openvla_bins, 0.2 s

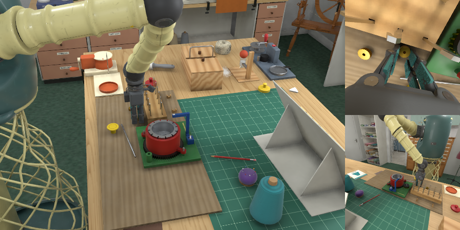R -152 11 1508, -1 81 58, 21 57 -79, 24. Base. Camera 919, 0 -81 -58

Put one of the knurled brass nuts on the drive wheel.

128 121 123 128 128 128 28 128 128 128
